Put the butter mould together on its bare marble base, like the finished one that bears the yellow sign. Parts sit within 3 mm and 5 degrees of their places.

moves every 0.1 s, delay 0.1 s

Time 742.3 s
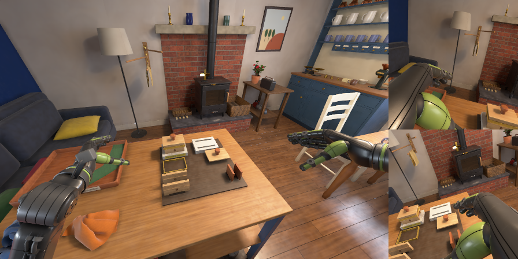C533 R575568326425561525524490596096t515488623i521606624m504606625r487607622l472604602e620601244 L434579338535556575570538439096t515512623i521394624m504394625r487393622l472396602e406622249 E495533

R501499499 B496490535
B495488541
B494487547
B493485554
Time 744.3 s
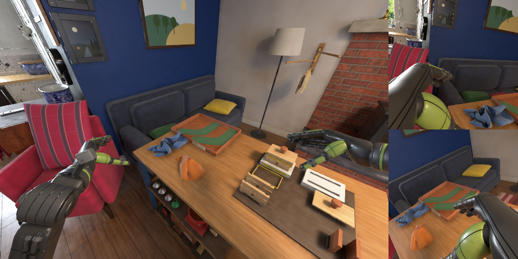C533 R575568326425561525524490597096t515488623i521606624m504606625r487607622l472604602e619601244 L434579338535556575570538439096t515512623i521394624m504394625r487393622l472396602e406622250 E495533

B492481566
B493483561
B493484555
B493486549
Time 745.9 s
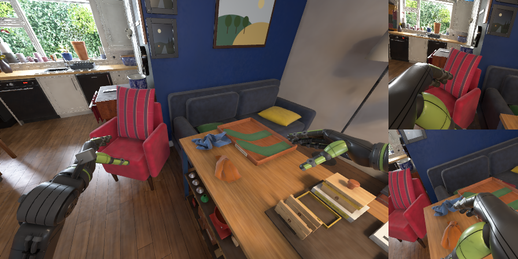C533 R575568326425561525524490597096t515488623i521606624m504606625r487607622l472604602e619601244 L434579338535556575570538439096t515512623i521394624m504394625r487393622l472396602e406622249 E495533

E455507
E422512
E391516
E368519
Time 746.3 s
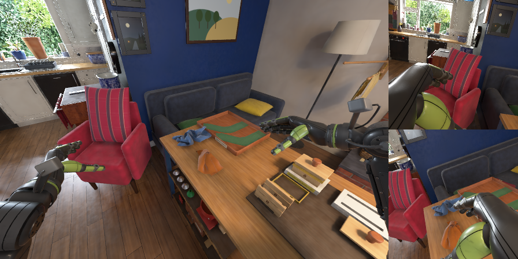C535 R552568340421561509503490599096t515488623i521606624m504606625r487607622l472604602e613601269 L412578322518556581581538455096t515512623i521394624m504394625r487393622l472396602e403622229 E482535

E356521
E357521
E369520
E393516
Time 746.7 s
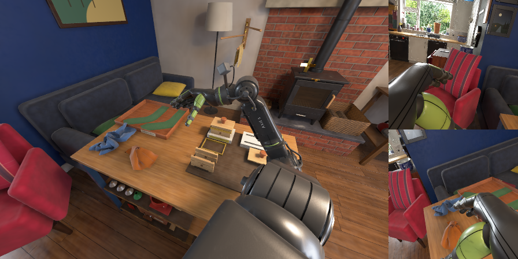C540 R479566350430561462446490583096t515488623i521606624m504606625r487607622l472604602e569599327 L374576255469556577592538509096t515512623i521394624m504394625r487393622l472396602e420620174 E447540

E426511
hold
hold
hold
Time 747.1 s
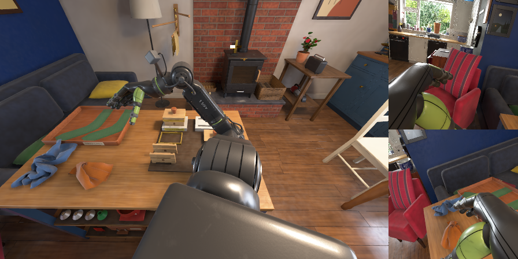C543 R442565338446561442422490562096t515488623i521606624m504606625r487607622l472604602e535598344 L372575215447556563585538538096t515512623i521394624m504394625r487393622l472396602e441619153 E429543

hold
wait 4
Ri498500500m500488501r500494501l500499500
Ri496500500m500457488r500467498l502482507
Ri495500500m502441464r502438474l505451500
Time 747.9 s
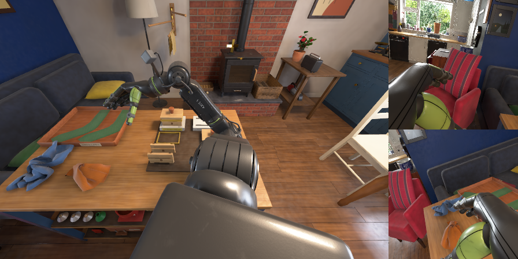C543 R441565338446561441422490561096t515488623i521606624m504604626r487606622l472604602e534598345 L372575214446556563584538539096t515512623i521394624m504394625r487393622l472396602e442619152 E429543

Rm502455454r502444453l507437475
Ri498500500m502480465r503468451l505456455
Rl503483458
Rm500498493r500499491l500499479
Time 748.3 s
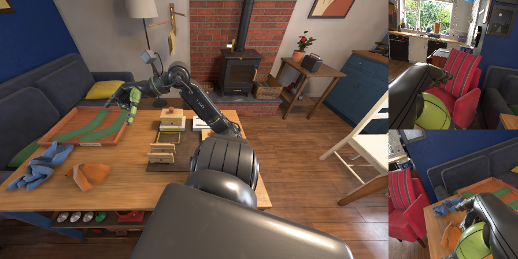C543 R441565338446561441422490561072t515488623i516604624m506545582r490540579l478539582e534598345 L372575214446556563584538539096t515512623i521394624m504394625r487393622l472396602e442619152 E429543

Rm500499495r501500498l501500496
Rr501500498l501500498
R500498497499500500500
R500497495497499501500r500500498l500501498
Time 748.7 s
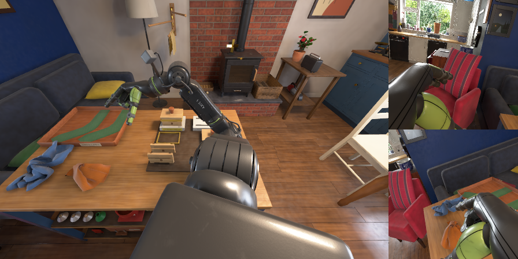C543 R441565338446561441422490561072t515488623i516605624m506543574r490539569l479538562e534598345 L372575214446556563584538539096t515512623i521394624m504394625r487393622l472396602e442619152 E429543

R499495493494498502500e501500500
R498493491491498502500r500501499e503499500
R498491489489497503500e503499500
R499489487486497504500r500501499e503500499
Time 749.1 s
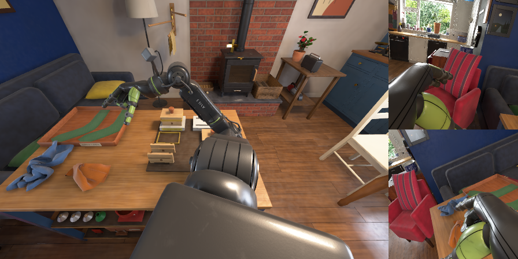C543 R440563335446554435421494561071t515488623i516605624m506543574r490539567l479539560e534597345 L372575214446556563584538539096t515512623i521394624m504394625r487393622l472396602e442619152 E429543

R499487486482496504500e503500499
R499484485479495504500e503499499
R499482486477495503500e503499499
R500479488473495503500e504499499
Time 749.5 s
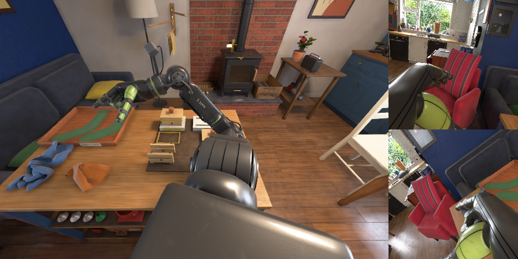C543 R439557329448532421417505556071t515488623i516605624m506543574r491540567l479539560e535597345 L372575214446556563584538539096t515512623i521394624m504394625r487393622l472396602e442619152 E429543

R501476490470495503500e505500499
R501474494467495503500e505500499
R502472498464495502500e505499498
R502471504460494501500e506499498
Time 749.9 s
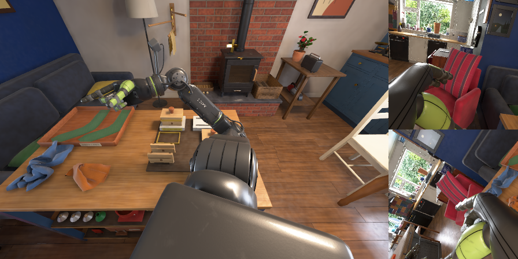C543 R439545325454492412413524543071t515488623i516605624m506543574r491540567l479539560e537596344 L372575214446556563584538539096t515512623i521394624m504394625r487393622l472396602e442619152 E429543

R502471511458494500500e506499498
R502472517456494499500e505499499
R502474523455493499500e505499499
R501479529454492498500e505499499
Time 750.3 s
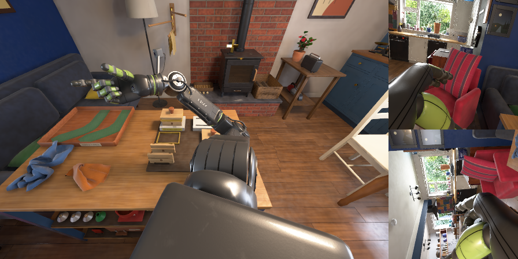C543 R440531330461440430411543514071t515488623i516605624m506543574r491540567l479539560e540596344 L372575214446556563584538539096t515512623i521394624m504394625r487393622l472396602e442619152 E429543

R500484534454492498500e505497499
R499489536455493498500e504499498
R499493535458493499500e503500499
R498497532460493500500e502500499
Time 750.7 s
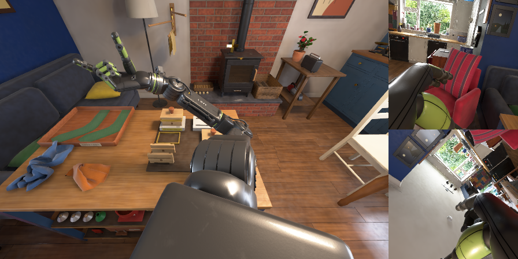C543 R440523347463409480413541473071t515488623i516605624m506543574r491540567l479539560e542595343 L372575214446556563584538539096t515512623i521394624m504394625r487393622l472396602e442619152 E429543

R497501528463493499500e501500500
R496504524466493499500e500500500
R495506519470493499500e499500500
R494506513473494499500e498501500
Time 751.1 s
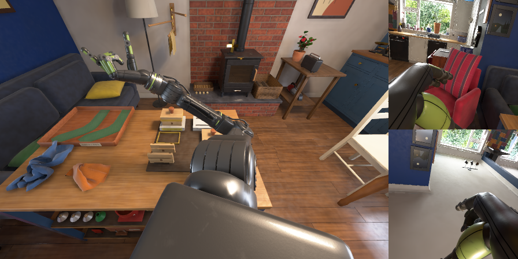C543 R438524362461412528418519446071t515488623i516605624m506543574r491540567l479539560e542594344 L372575214446556563584538539096t515512623i521394624m504394625r487393622l472396602e442619152 E429543

R492508510475494498500e497501501
R490511508476494496500e497501501
R489515507477494493500
R487522506478494490500
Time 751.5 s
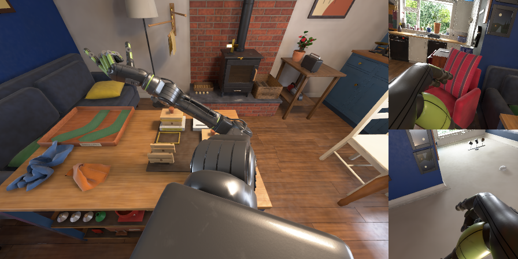C543 R434529369454431556424499436071t515488623i516605624m506543574r491540567l479539560e541595344 L372575214446556563584538539096t515512623i521394624m504394625r487393622l472396602e442619152 E429543

R485530506478494486500e498500501
R485538505478494482500e498501501
R486548503479493477500e499500501
R491554500481493473500e500499500
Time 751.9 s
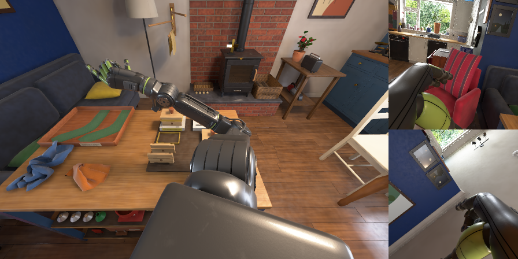C543 R427543373438463569428492431071t515488623i516605624m506543574r491540567l479539560e541595344 L372575214446556563584538539096t515512623i521394624m504394625r487393622l472396602e442619152 E429543

R497554496484491472500e501498500
R504552493486490473500e502498500
R510549491487490474500e502498501
R515544489489490475500e502497501
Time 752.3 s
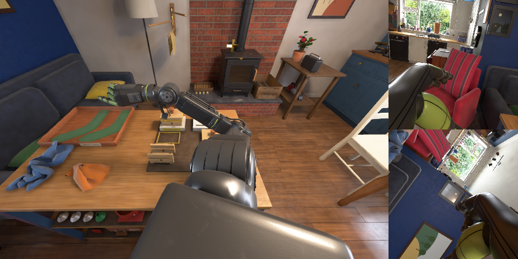C543 R425569372423509564436502423071t515488623i516605624m506543574r491540567l479539560e541594344 L372576214446556563584538539096t515512623i521394624m504394625r487393622l472396602e442619152 E429543

R519539488490489476500e502497501
R522535486491489478500e502497501
R524530486491489480500e503497501
R526526486492489481500e502496501
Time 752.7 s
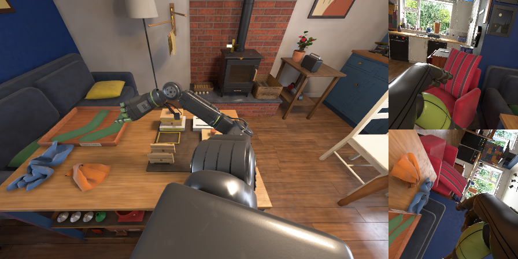C543 R433589366424545547452509413071t515488623i516605624m506543574r491540567l479539560e542594344 L372575214446556563584538539096t515512623i521394624m504394625r487393622l472396602e442619152 E429543

R527522487492489483500e502497501
R527518487493489484500e502497501
R527514488494490486500e502497501
R526511489494491487500e502497501
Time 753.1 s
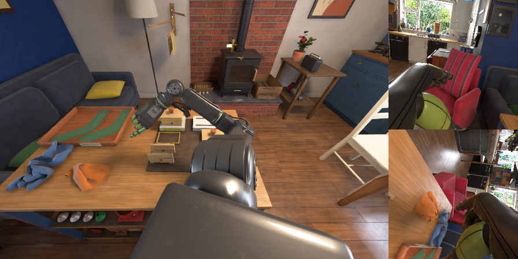C543 R445600360432568528470509405071t515488623i516605624m506543574r491540567l479539560e543593344 L372575214446556563584538539096t515512623i521394624m504394625r487393622l472396602e442619152 E429543

R524509490494491488500e501498501
R521506491495491490500e501498501
R519504493496493492500e501497501
R517503494497494493500e502498501
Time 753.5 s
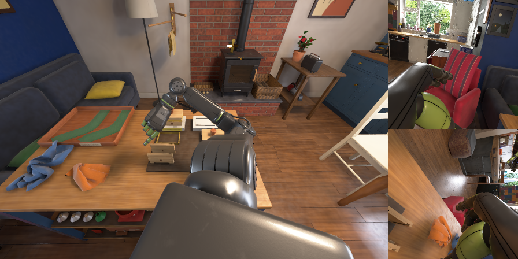C543 R456605355442580513484505401071t515488623i516605624m506543574r491540567l479539560e544593344 L372575214446556563584538539096t515512623i521394624m504394625r487393622l472396602e442619152 E429543

R515502494497494494500e501498501
R512501495497495495500e500499501
R509500496498497496500
R506500497499498498500
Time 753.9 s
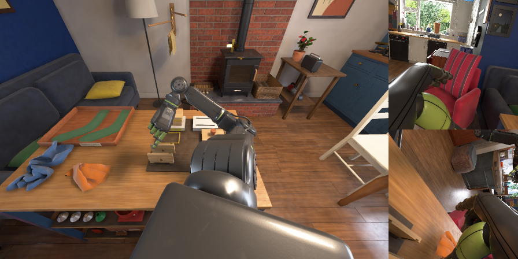C543 R462607353448585504493501400071t515488623i516605624m506543574r491540567l479539560e544592344 L372575214446556563584538539096t515512623i521394624m504394625r487393622l472396602e442619152 E429543

R503499498500499499500
hold
hold
hold
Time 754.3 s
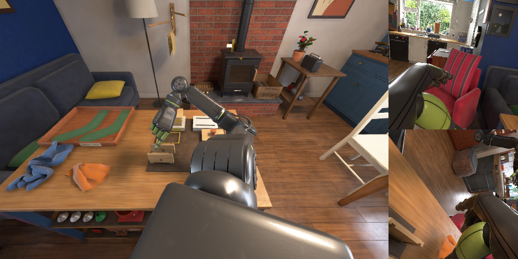C543 R464607352450587502495500400071t515488623i516605624m506543574r491540567l479539560e545592344 L372575214446556563584538539096t515512623i521394624m504394625r487393622l472396602e441619152 E429543

hold
R501498498
hold
R500498498
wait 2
R501508498t500503501i500497501
